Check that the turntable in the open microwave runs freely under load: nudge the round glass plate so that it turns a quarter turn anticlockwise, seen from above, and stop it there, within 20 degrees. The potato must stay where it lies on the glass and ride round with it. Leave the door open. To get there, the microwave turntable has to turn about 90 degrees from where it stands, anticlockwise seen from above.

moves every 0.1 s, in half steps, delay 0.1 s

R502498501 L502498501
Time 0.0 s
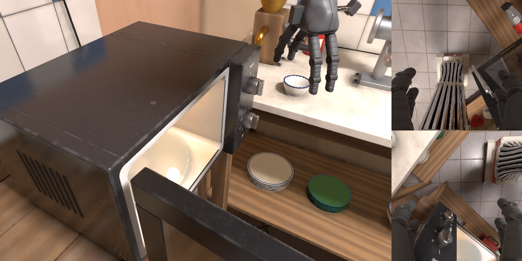C539 R553573391500600500528500404126t518426647i518574647m482574647r482426647e550471320 L537568235500600500471500596126t518574647i518426647m482426647r482574647e564525159

R501494494501502503500t500504500i500496500m500496500r500504500
R499488481502506508500t500507500i500493500m500493500r500507500
R494478465506510515500t500510500i500490500m500490500r500510500
R487474449510514519500t500510500i500490500m500490500r500510500
R478476440509516521500t500509500i500490500m500490500r500510500
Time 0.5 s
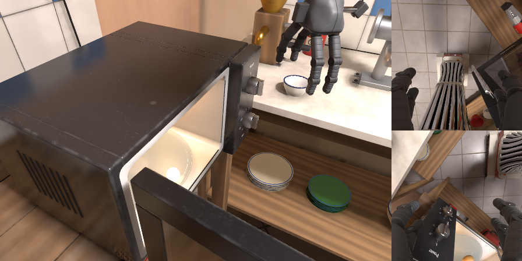C539 R551570386493600504523505403114t518435647i518565647m482565647r482435647e552468316 L537569235500600500471500596126t518574647i518426647m482426647r482574647e563525159

R468484434507514524500t500507500i500489500m500489500r500511500
R457494433507512524500t500505500i500489500m500489500r500511500
R452504434507510524500t500505500i500489500m500489500r500511500
R448514437505508523500t500506500i500489500m500489500r500511500
R447522443502506522500t500507500i500489500m500489500r500511500e517492477
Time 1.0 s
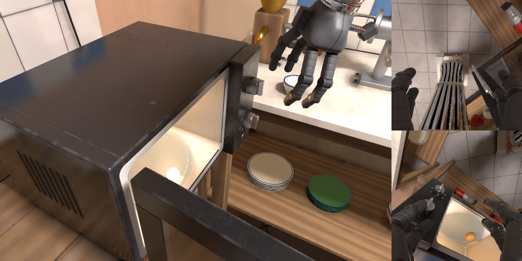C539 R540569369473595513509516402088t518445647i518549647m482549647r482451647e559463297 L537569235500600500471500596126t518574647i518426647m482426647r482574647e563525159

R443530450501504519500t500508500i500489500m500489500r500511500e506498489
R441536454501504519500t500509500i500489500m500489500r500511500
R443538459501504519500t500509500i500488500m500488500r500512500
R442540461501502519500t500509500i500488500m500488500r500512500
R440542464499502518500t500509500i500488500m500488500r500512500
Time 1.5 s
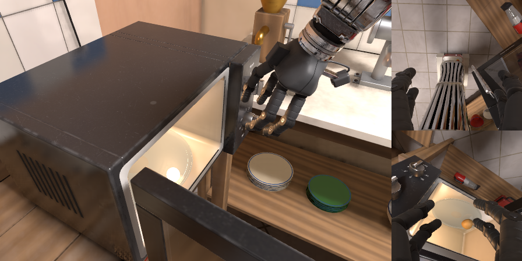C539 R523579357458589517502519402059t518458647i518533647m482533647r482467647e559464293 L537569235500600500471500596126t518574647i518426647m482426647r482574647e563525159

R438544463499502518500t500509500i500488500m500488500r500512500
R439544466499500518500t500510500i500488500m500488500r500512500e449558472
R440544469499500518500t500511500i500488500m500488500r500512500
R440546472498502517500t500511499i500494499m500494499r500506499
R439546471498500517500t500511499i500495499m500495499r500505499
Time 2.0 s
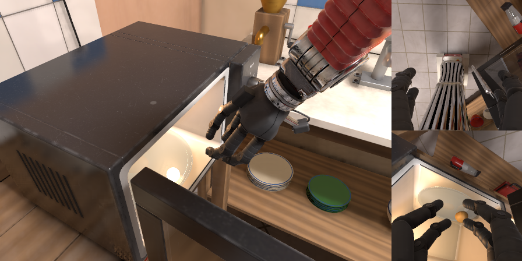C539 R506591348445582518498519402027t518473647i518516647m482516647r482484647e545478286 L537569235500600500471500596126t518574647i518426647m482426647r482574647e563525159

R439544471498500517500t500511500e463582459
R438546472498500517500t500503499i500494498m500494498r500506498e467584461
R441542474496498516500t500511495i500480491m500480491r500520491e473574471
R445538476496498516500t500501500i500500501m500500501r500500501e479576468
R456530480498500512500t500502501i500501502m500501502r500499502e487566470
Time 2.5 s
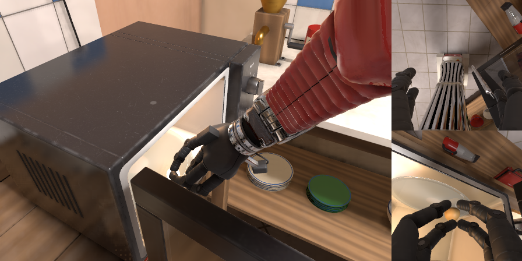C539 R489604341434573515495516401000t518487644i518503642m482506644r482494644e536498277 L537569235500600500471500596126t518574647i518426647m482426647r482574647e563525159

R469522485498500508500t500499503i500504505m500501503r500499503e492544482
R482510492t500503501i500498502m500497501r500503501
Rt500504500i500496500m500496500r500504500
R500498500t500505500m500496500r500504500
Rt500505500
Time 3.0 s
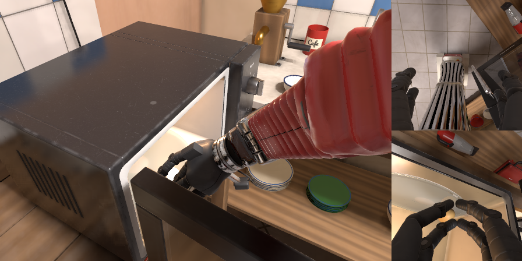C539 R482609338430570514495515401000t518489646i518505647m482507647r482493647e534508273 L537569235500600500471500596126t518574647i518426647m482426647r482574647e563525159

Rt500504500
R502496501499500502500t500504499i500498499m500496498r500504498
R500496500t500510495i500484492m500483491r500517491
R490502501t500520488i500470481m500469480r500531480
R477506504t500529481i500459468m500458467r500542467
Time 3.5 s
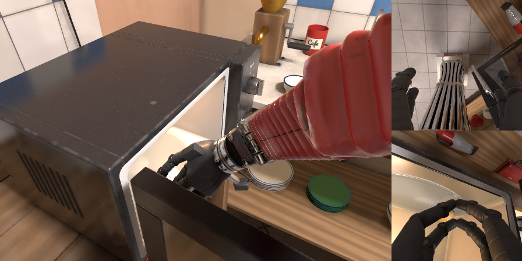C539 R482609338430570514495514401000t518493646i518505646m482506647r482494647e533509273 L537569235500600500471500596126t518574647i518426647m482426647r482574647e563525159

R466510508
R458508509m500459468r500541468
R457508508t500527482
R462506506502498501500
R471506507
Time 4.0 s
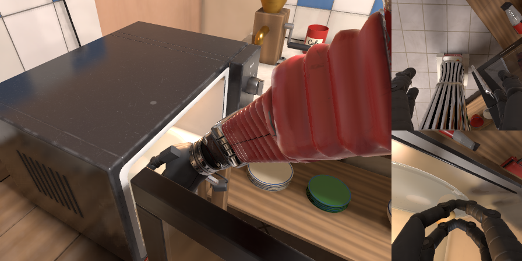C539 R472612340430570514495515401000t518494645i518504646m482505646r482495646e531512276 L537569235500600500471500596126t518574647i518426647m482426647r482574647e563525159

R484504505
R498504504
R511504506
R519504511
R525504514500502500500
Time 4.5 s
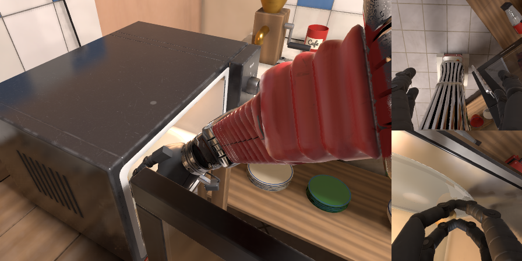C539 R470613341429569514495515401000t518494645i518503645m482505646r482495646e530514277 L537569235500600500471500596126t518574647i518426647m482426647r482574647e563525159

R531504519
R532504520500502500500
R534502526498504499500
R536502529498506499500i500461470
R536504534500506500500
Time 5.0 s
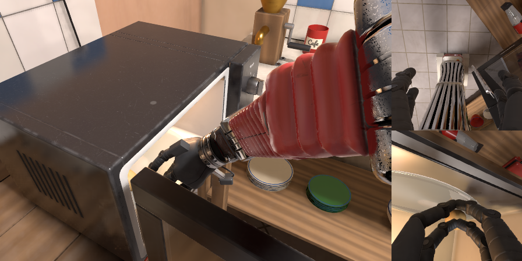C539 R477613346430569515493514401000t518494645i518503645m482505646r482495646e530515278 L537569235500600500471500596126t518574647i518426647m482426647r482574647e563525159

R536504538501508498500
R532504541501510498500
R530504544501512498500
R526504549498514499500
R522504551498516499500
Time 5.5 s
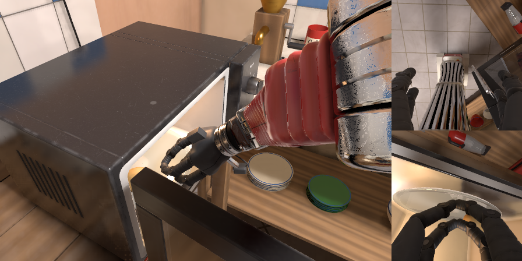C539 R485613357431569522484515402000t518494645i518503645m482505646r482495646e528517282 L537569235500600500471500596126t518574647i518426647m482426647r482574647e563525159

R518504551498518499500
R514504549501518498500
R509504546501518498500
R505504544499520497500
R502502542498520499500
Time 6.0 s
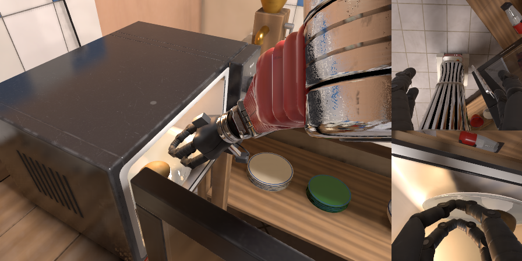C539 R487613369435569532469515406000t518494645i518503645m482505646r482495646e526518288 L537569235500600500471500596126t518574647i518426647m482426647r482574647e563525159

R499502538500518500500
R498502533500516500500
R498502529501514498500
R498502520501512498500
R501502514500508500500 L502496501
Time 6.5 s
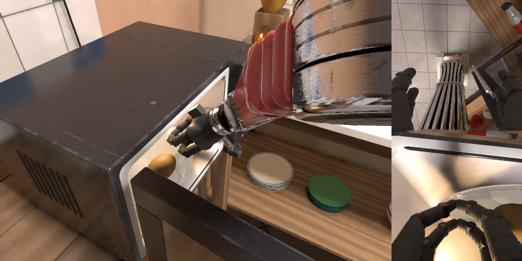C539 R486613378441569541456515411000t518494645i518503646m482505646r482495646e525518292 L537569235500600500471500596126t518574647i518426647m482426647r482574647e563525159

R502502508
hold
hold
hold
hold
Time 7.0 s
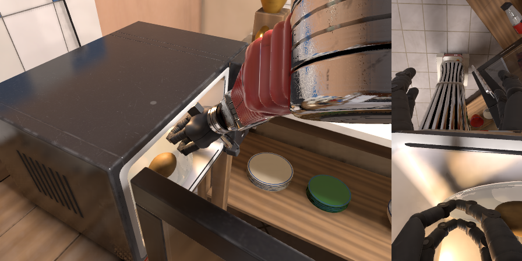C539 R486613379441569542454514412000t518494645i518503646m482505646r482495646e525518293 L537569235500600500471500596126t518574647i518426647m482426647r482574647e564525159

hold
hold
hold
hold
hold
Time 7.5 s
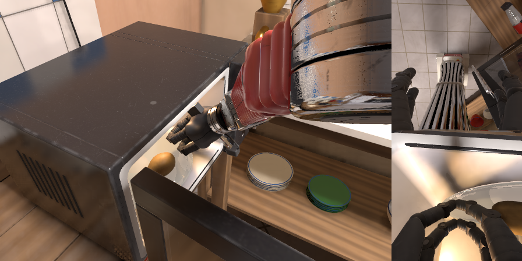C539 R486613379441569542454514412000t518494645i518503646m482505646r482495646e525518293 L537569235500600500471500596126t518574647i518426647m482426647r482574647e564525159

R504498500
R511492497e502500488
R523488488e505510466
R539484476498500499500e509518446
R553476465497502496500e515514440
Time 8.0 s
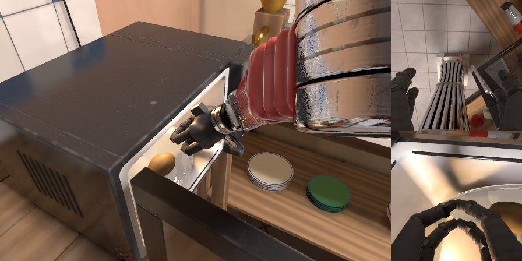C539 R489612378442569542454515412000t518494645i518504646m482505646r482495646e526519290 L537568235500600500471500596126t518574647i518426647m482426647r482574647e564525159

R564470462494502494500t500526483i500461471m500460470r500540470e519500437
R568464455490502490500t500508497i500480490m500479489r500521489e522466453
R569464449486502483500t500467508i500529508m500528507r500472507
R565458440485502478500t500438504i500559504m500560503r500440503
R560460437482500474500t500441501i500561503m500565500r500435500
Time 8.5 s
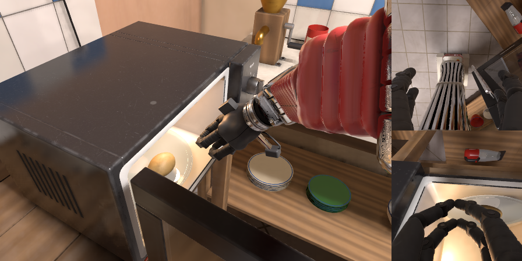C539 R505604365450578537453512412014t518481651i518510650m482512650r482488649e531514276 L537568235500600500471500596126t518574647i518426647m482426647r482574647e564524159

R549462440482498474500t500461494i500551494m500550494r500450494e545394497
R541466447484496475500t500482494e546402507
R531474460487496479500
R520482472491498484500
R509488487
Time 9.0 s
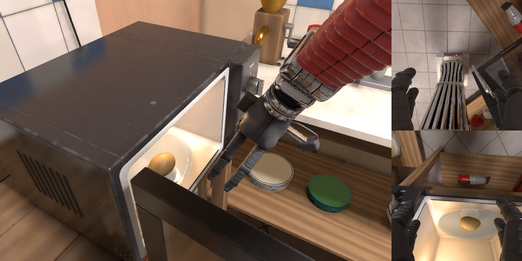C539 R517597351466591525457508410126t518425647i518573647m482573647r482427647e541490274 L537569235500600500471500596126t518574647i518426647m482426647r482574647e564525159

Rt500501500
R503498499498500499500
hold
R500496500
hold
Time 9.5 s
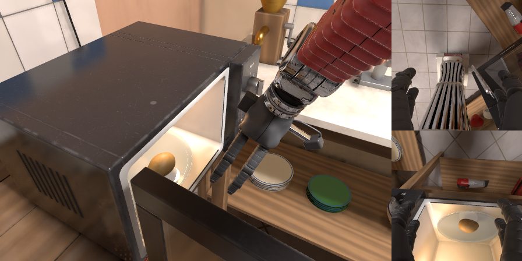C539 R517596349469592523457508410126t518426646i518573647m482574647r482427646e543487275 L537569235500600500471500596126t518574647i518426647m482426647r482574647e564525159

hold
hold
hold
hold
hold
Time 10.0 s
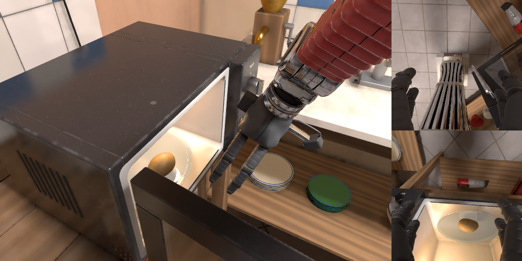C539 R517596349468592523457508410126t518426646i518573647m482574647r482427646e543487275 L537569235500600500471500596126t518574647i518426647m482426647r482574647e564525159

hold
hold
hold
hold
hold
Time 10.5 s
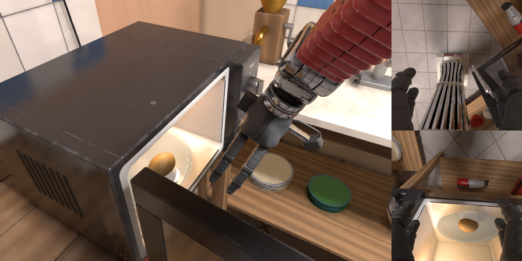C539 R517596349468592523457508410126t518426646i518573647m482574647r482427646e543487275 L537569235500600500471500596126t518574647i518426647m482426647r482574647e564525159

done
